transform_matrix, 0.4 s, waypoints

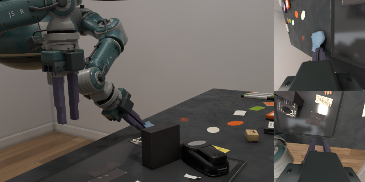R 345 -174 128, -1 0 -100, 2 -100 0, 24. L 337 94 33, 9 74 -67, 1 -67 -74, 3. Camera 826 -584 300, -58 79 -20, 81 59 -3
right matrix: 1.000 0.019 -0.006 0.345 0.019 -1.000 0.002 -0.174 -0.006 -0.002 -1.000 0.128; gripper: 0.024
left matrix: 0.996 0.010 0.091 0.337 -0.061 -0.670 0.740 0.094 0.069 -0.742 -0.667 0.033; gripper: 0.003

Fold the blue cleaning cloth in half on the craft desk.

left matrix: 0.996 0.010 0.091 0.337 -0.061 -0.669 0.741 0.094 0.068 -0.743 -0.666 0.033; gripper: 0.016
